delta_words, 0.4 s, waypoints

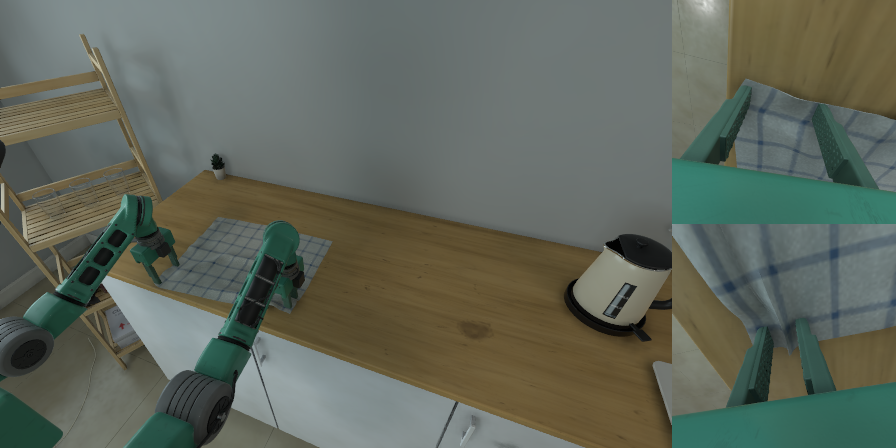R -147 790 616, 0 100 0, 37 0 93, 26. L -547 783 732, 0 100 0, 37 0 93, 68. Base. Camera 1655, -2 63 77, 100 3 0

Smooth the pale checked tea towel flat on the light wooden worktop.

R right 1 down 8 away 4 tipaway 0 close 13 L left 1 up 8 near 3 tipaway 0 open 1 B500500500
